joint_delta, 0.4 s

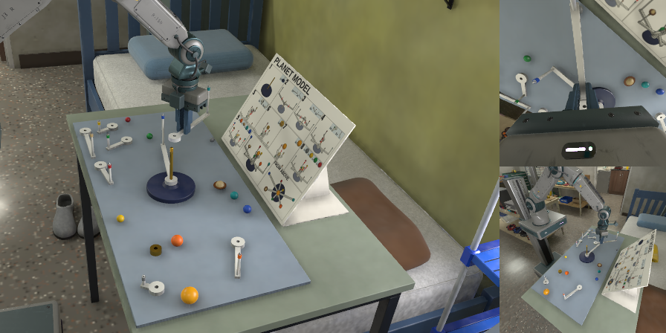R joints -5 46 7 90 -8 45 -28, 620 103 122, 0 0 -100, 70 -72 0, 11. Torso joints 582. Base. Camera 327 -1138 865, 31 77 -56, 95 -31 9

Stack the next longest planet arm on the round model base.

R490465409526591508758489 B500500500
